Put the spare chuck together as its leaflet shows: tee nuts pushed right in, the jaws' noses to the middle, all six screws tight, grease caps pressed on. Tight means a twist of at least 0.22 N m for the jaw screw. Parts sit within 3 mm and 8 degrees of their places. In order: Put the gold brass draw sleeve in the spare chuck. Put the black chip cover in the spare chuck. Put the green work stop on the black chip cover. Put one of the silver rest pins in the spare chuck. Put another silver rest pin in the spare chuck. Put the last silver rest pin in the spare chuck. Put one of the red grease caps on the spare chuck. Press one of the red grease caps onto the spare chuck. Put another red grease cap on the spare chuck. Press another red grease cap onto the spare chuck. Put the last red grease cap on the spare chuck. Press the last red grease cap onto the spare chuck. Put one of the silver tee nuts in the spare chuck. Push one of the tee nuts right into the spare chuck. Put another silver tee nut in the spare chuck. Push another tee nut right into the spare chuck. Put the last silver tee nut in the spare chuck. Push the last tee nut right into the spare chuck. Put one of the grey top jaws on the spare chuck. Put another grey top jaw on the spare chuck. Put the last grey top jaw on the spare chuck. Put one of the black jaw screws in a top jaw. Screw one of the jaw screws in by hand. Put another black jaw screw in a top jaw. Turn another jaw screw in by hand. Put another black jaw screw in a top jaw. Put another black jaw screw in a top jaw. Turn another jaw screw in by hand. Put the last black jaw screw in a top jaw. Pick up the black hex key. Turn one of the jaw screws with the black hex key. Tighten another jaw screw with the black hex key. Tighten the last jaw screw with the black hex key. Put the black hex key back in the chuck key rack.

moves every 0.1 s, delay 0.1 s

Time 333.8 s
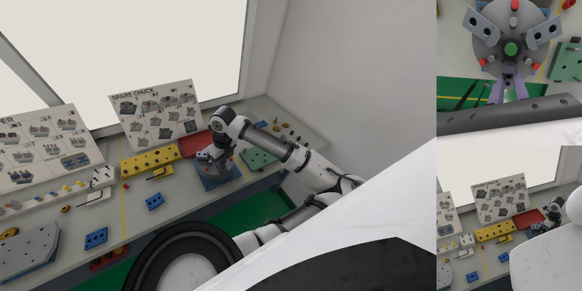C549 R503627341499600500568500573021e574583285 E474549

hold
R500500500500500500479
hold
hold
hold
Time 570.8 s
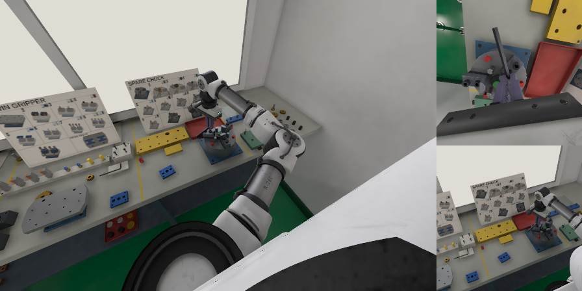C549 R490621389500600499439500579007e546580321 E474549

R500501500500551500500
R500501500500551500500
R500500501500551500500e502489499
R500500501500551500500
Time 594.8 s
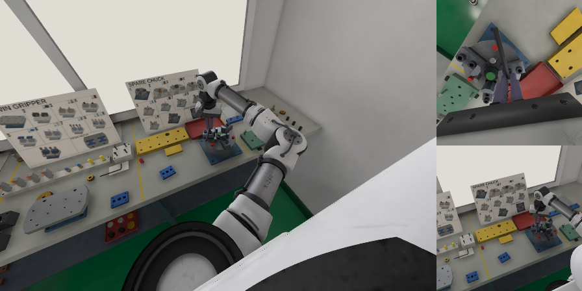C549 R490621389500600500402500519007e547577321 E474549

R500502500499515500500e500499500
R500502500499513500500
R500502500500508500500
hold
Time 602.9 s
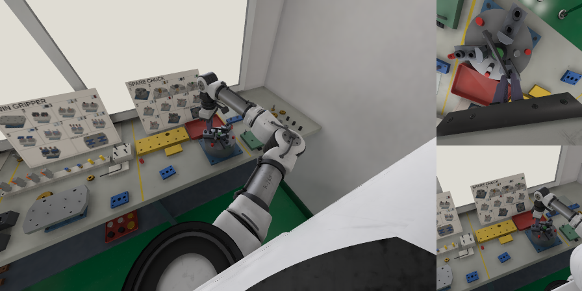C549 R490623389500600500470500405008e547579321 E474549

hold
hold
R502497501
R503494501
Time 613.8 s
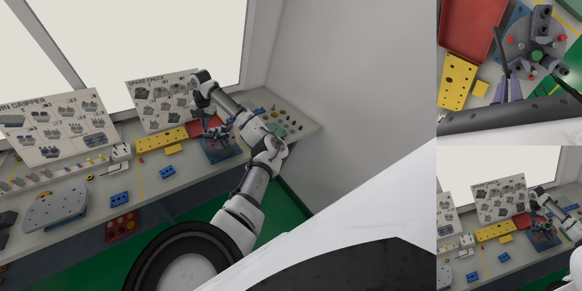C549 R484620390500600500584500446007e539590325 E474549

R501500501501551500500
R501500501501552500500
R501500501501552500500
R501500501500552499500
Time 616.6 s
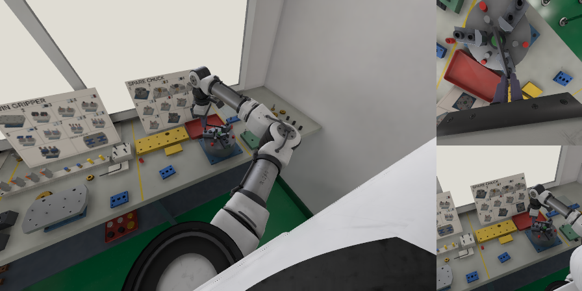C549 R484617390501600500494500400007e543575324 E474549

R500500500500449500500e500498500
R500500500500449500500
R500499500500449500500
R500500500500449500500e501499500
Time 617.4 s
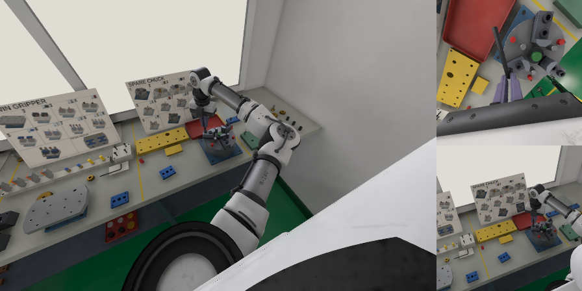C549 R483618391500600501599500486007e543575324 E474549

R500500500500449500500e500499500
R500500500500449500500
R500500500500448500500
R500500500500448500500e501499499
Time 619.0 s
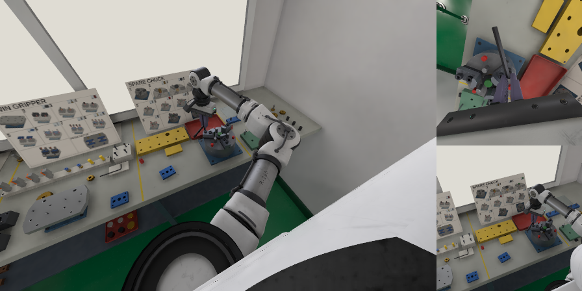C549 R483618390500600499404500529007e543575324 E474549

R500500500500470500500e501499499
R500500500500484500500
R500500500500494500500
hold
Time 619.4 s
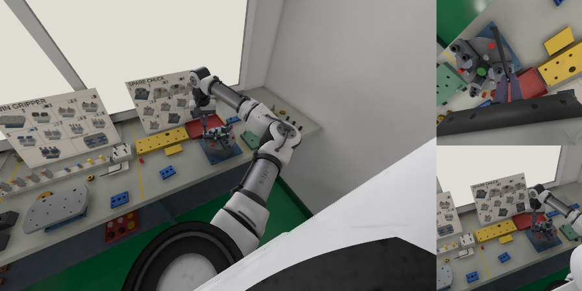C549 R483618390501600499400500492007e543574324 E474549

R500500500
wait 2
R500501500
R500502500
hold
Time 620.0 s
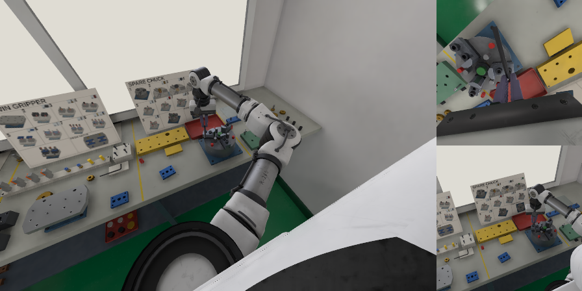C549 R483618390500600499400500492007e543575324 E474549

hold
hold
R500502500500495500500
R500503501500491500500
R500503501500493500500
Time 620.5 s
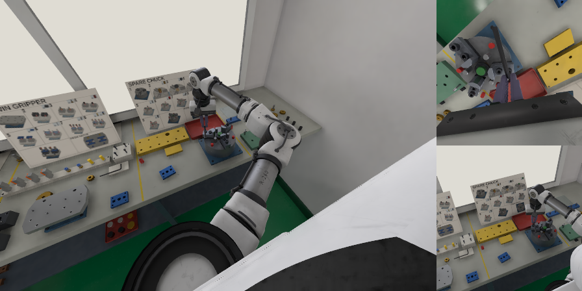C549 R484619390500600499401500487007e543575324 E474549

R500502500500498500500
R501502500500505500500
R501502500500510500500
R500502500500512500500
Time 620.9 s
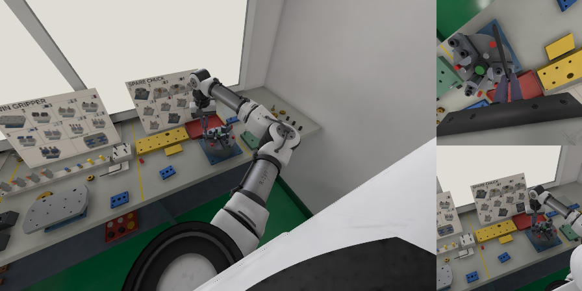C549 R484620390500600499401500488007e543576324 E474549

R500501500500512500500
R500500500500509500500
Re501497499
hold
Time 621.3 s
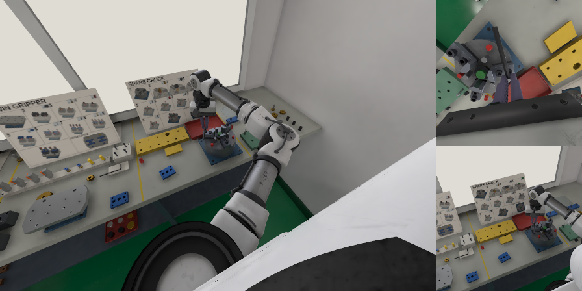C549 R484621390500600499400500503007e543576324 E474549

hold
R500501500
R501503499
hold
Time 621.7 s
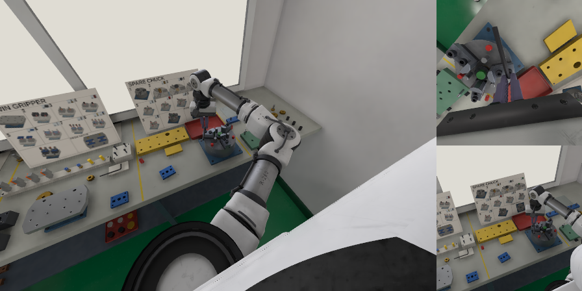C549 R484621390500600499400500503007e543576324 E474549

hold
hold
hold
R500501499500510500500
R500501499500522500500
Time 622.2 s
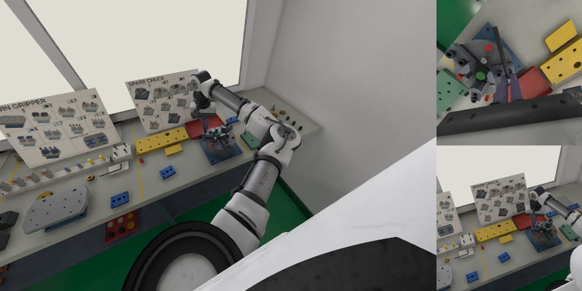C549 R484621390500600500400500508007e543576323 E474549

R500501499499536500500e500500500
R500501499499545500500
R500501499499550500500
R500500499500551500500e500500500
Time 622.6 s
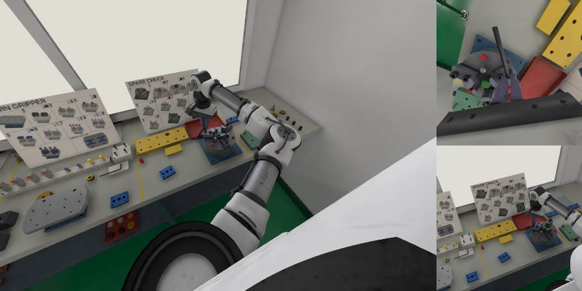C549 R483621390500600500417500555007e543577323 E474549

R500500499500551500500
R500500500499551500500e500499500
R500500500499551500500
R499500500500551500500
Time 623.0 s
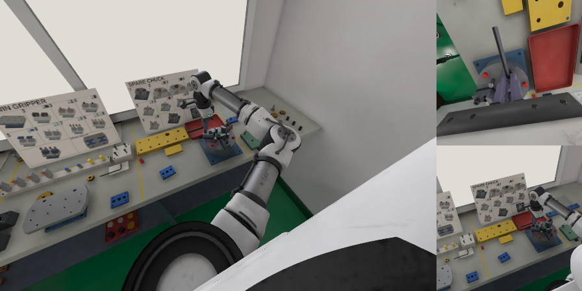C549 R483621390499600499476500597007e543577324 E474549

R499500500500551500500e500500500
R499500500500551501500
R499500501500551500500
R499500501500552500500e500501500
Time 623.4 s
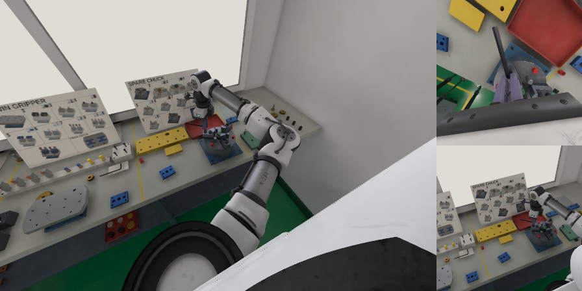C549 R483621390499600500556501583007e543578324 E474549

R500500501501552500500
R500500501501551500500
R500500501501551500500e501501499
R500500501501551500500
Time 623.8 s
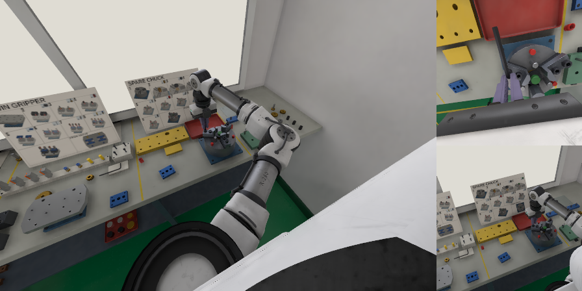C549 R484620390500600500595500532007e543577324 E474549

R500500501501551500500e501500500
R500500502500551500500
R501500502500552500500
R501500501501552500500e501500499
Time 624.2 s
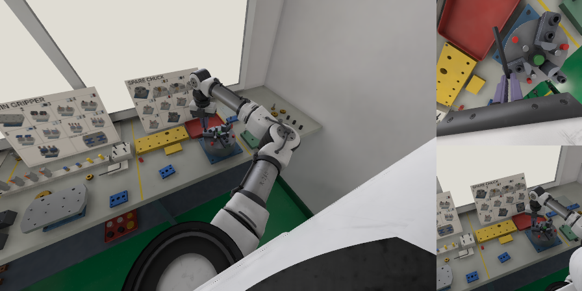C549 R484619390500600500591500459007e543577324 E474549

R501500501501551500500
R501500501501551500500
R502500501500551499500e500502500
R502500501500551499500
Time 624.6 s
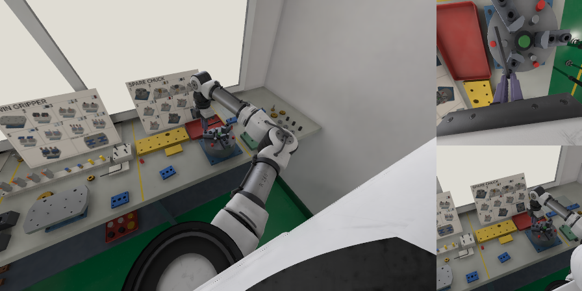C549 R484622390500600500539501408007e543580324 E474549

R502500501500552499500e500501500
R502500500500550499500
R502500500500541499500
R502500500500530499500e500500500
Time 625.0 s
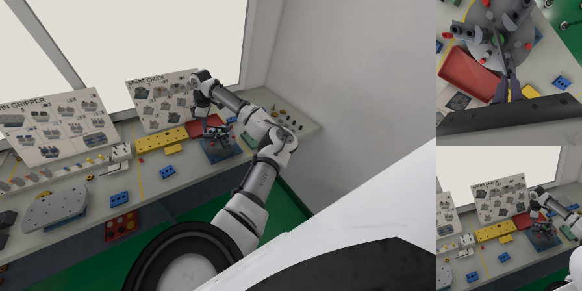C549 R484620390500600500463500407007e543580324 E474549

R502500500500516499500
hold
R502500500500501499500
hold
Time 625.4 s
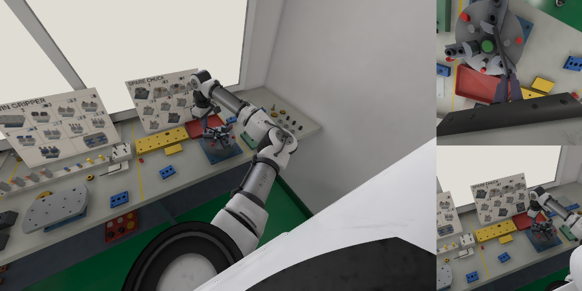C549 R484621390500600500450500413007e543580324 E474549

hold
R501500500500497499500
R500499500500494499500
R500497499
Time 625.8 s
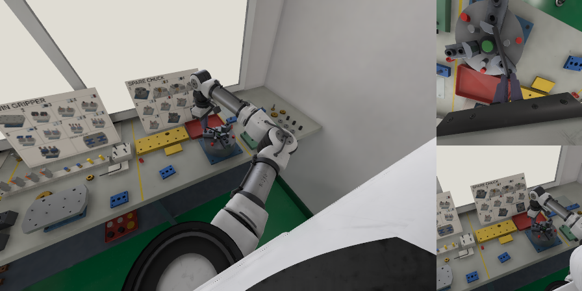C549 R484621390500600500452500412007e542580324 E474549

R500495499500498500500
R500495500e501492500
R500495500
hold
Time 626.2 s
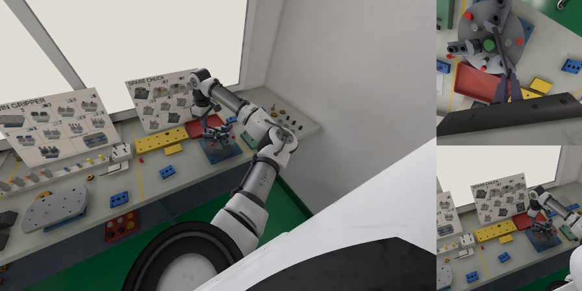C549 R484617390501600500455501411007e543576324 E474549

R500498500
hold
hold
R500502500500489500500
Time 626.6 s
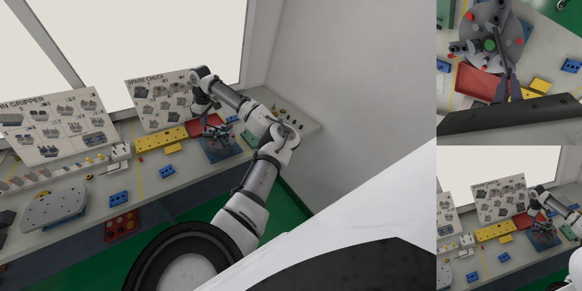C549 R484617390501600500456500410007e543576324 E474549

R500502500500477500500
R500501500500464500500
R500500500500455500500e500497500
R500500500500450500500
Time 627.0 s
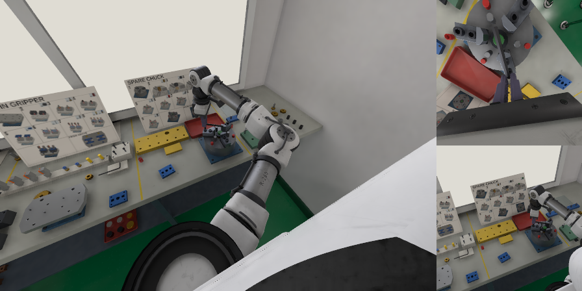C549 R484618390500600500501500400007e543577324 E474549

R500500500500449500500
R500501500500449500500
R500500500500449500500
R500500500500449500500
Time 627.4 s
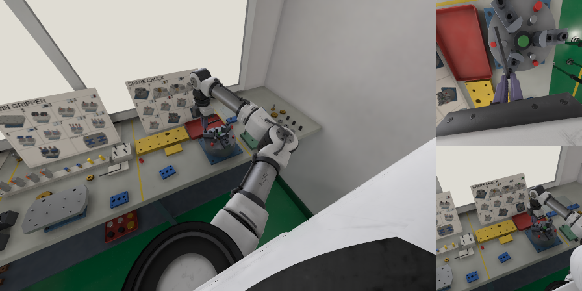C549 R484619390500600501568500427007e543579324 E474549

R500500500500448500500
R500500500500448500500
R500500500500449500500
R499500500500449500500
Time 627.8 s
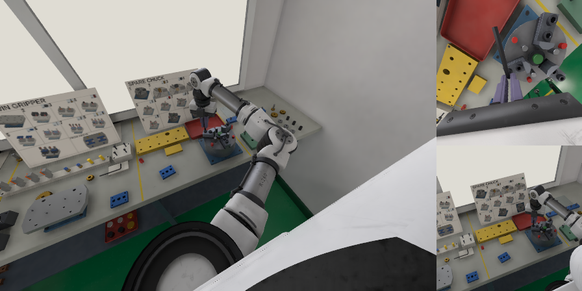C549 R484619391499600500600501493007e542580324 E474549

R499500500500449500500
R500500500501449500500
R501499500501448500500
R501499500500448500500
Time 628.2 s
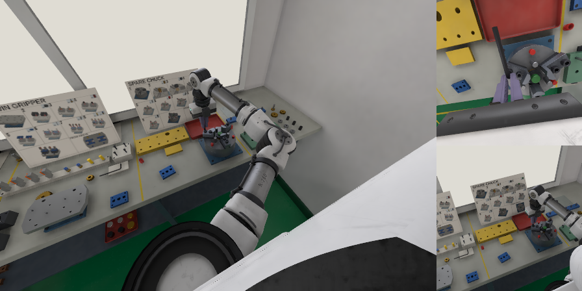C549 R483619390499600501572500570007e542581324 E474549

R500500500500449499500
R500500500500449499500
R500500500500449500500
R500500500500449500500
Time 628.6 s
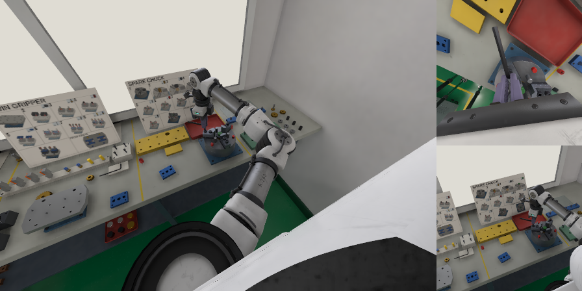C549 R483619390499600500515500599007e542581324 E474549

R500500500500448500500
R500500500500448500500
R500500500500449501500
R500500500500449500500
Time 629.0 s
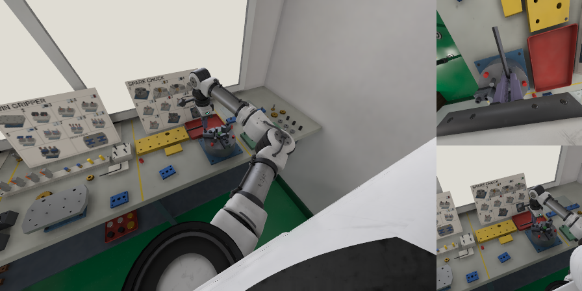C549 R483619390499600499444500583007e542582324 E474549

R500500500500449500500
R500500500500448500500
R500500500500450500500
R500499500500459500500
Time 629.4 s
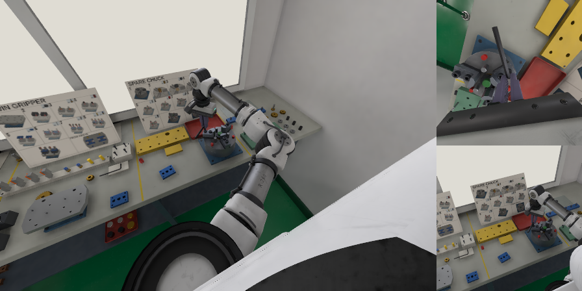C549 R483619389500600499401501515007e542582324 E474549

R500500500500470500500
R500500500500484501500
hold
R500500500500499500500
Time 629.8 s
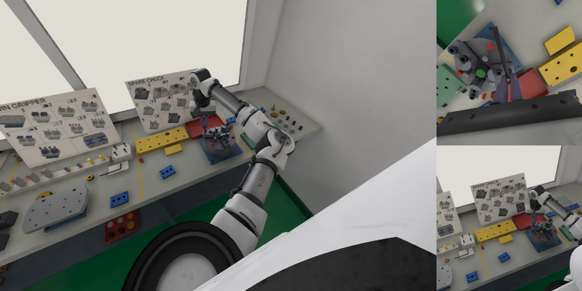C549 R484619389500600499400500495007e542582324 E474549

hold
hold
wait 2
R500498500
hold
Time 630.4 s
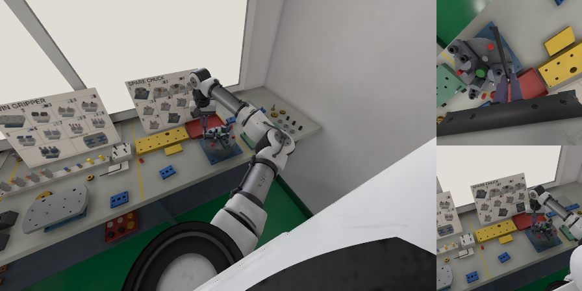C549 R484619389500600499400500495007e542582324 E474549

R500498501
hold
hold
hold
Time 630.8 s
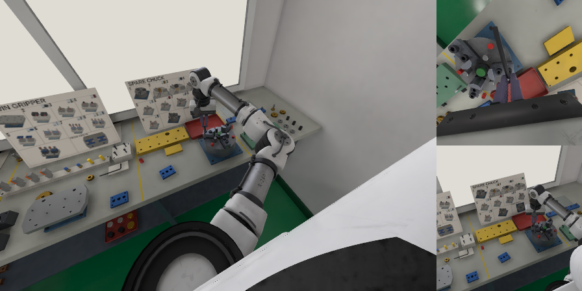C549 R483618390500600499400500495007e541582325 E474549

R500501500500495500500
R500503501500491500500
R500504501500493500500
R500503500500498500500
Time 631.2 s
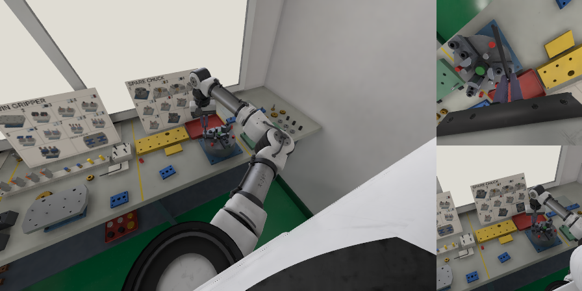C549 R484619390500600499401500486007e541582325 E474549

R500502500500504500500
R501502500500510500500
R500502500500513500500
R500502500500513500500
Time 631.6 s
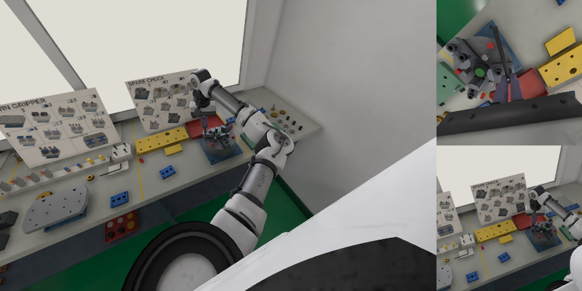C549 R484620390500600499400500498007e541583325 E474549

R500501500500508500500
hold
hold
R500501500
R500503499
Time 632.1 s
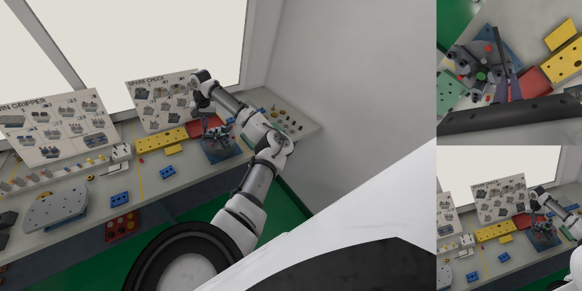C549 R484620390500600499400500505007e541584324 E474549

hold
hold
hold
R500500500500511500500
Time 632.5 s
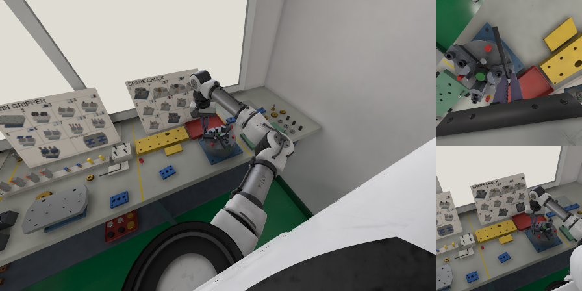C549 R484621390500600499400500505007e542584324 E474549

R500500499500523500500
R500500499500535500500
R500500499499544500500
R500500499499550500500
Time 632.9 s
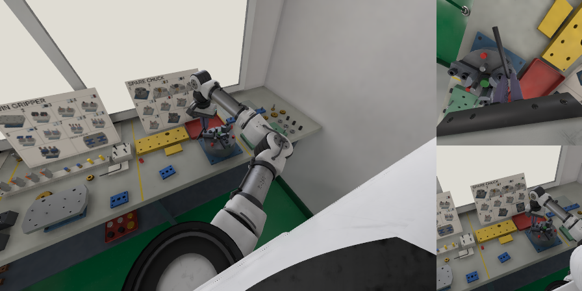C549 R483621390500600500413500550007e541586324 E474549

R500500500500551500500
R500500500500551500500
R500501500500551500500
R499501500500551500500
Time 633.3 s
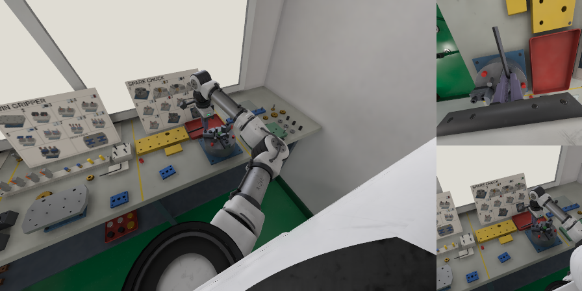C549 R483621390500600500470500595007e540590325 E474549

R499500500500551501500
R499500500500551501500
R499500501500551500500
R499500501500551500500e516456497
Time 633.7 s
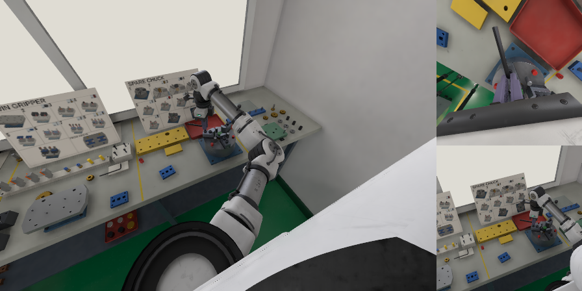C549 R483621390500600500542501591007e537594325 E474549

R499500501501551501500e523431494
R501500500501553501500
R500500501500552500500
R500500501500551500500
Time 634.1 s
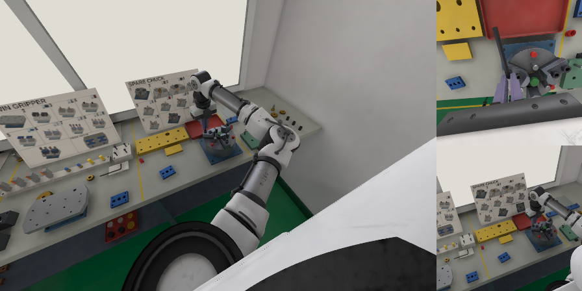C549 R484621391500600500592500539007e543578324 E474549

R500500501500551500500
R500500501501551500500
R500500501501552500500
R500500501500552500500
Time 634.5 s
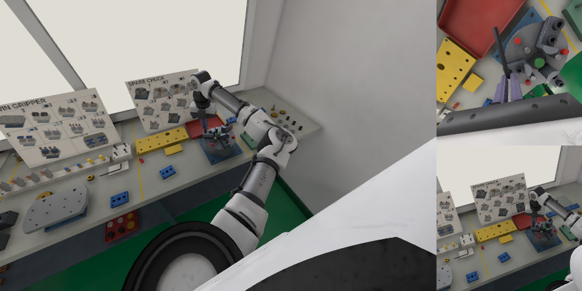C549 R484621391500600501594500466007e542581324 E474549

R500500501500551500500
R500500501501551500500
R501500501501551500500
R501500501501551500500
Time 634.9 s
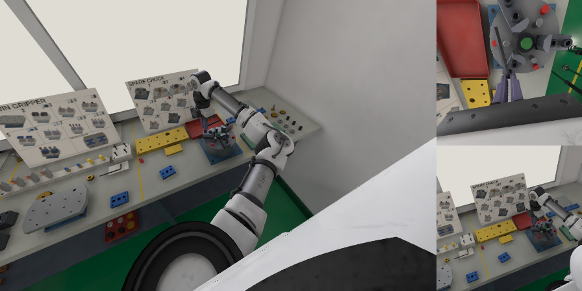C549 R484621390501600500546500411007e542584324 E474549

R501500501500551500500
R501500501500551500500
R501500501500549500500
R501500500501541499500
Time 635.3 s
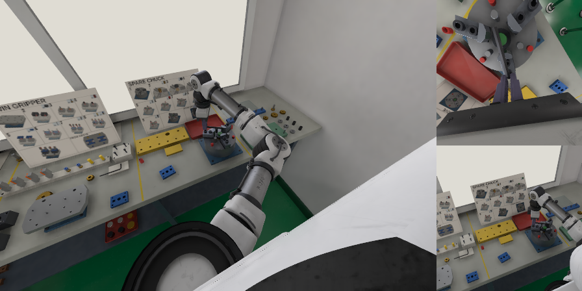C549 R484621390500600499468499405007e540588325 E474549

R501500500501530499500
R501500500500516500500
R501500500500506500500
hold
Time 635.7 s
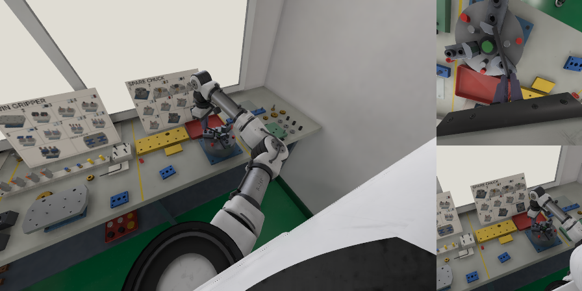C549 R484621390500600500449500414007e540590324 E474549

hold
R500499500500496499500
R499499500500494499500e501491501
R499497500500495500500e503487500
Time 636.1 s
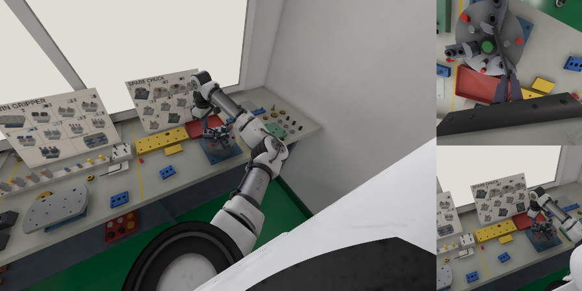C549 R484621390501600500452500412007e540589325 E474549

R500494500e504486500
R500493500
R500495500e502489500
hold
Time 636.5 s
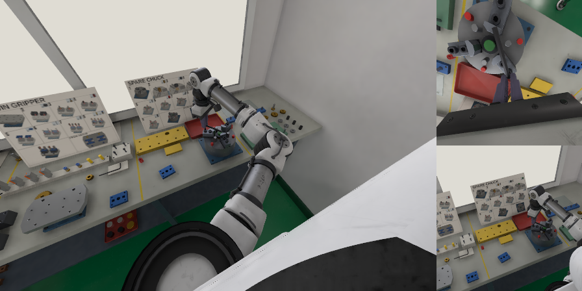C549 R484618390501600500454500411007e541583324 E474549

R500499500
hold
hold
R500500500500490500500
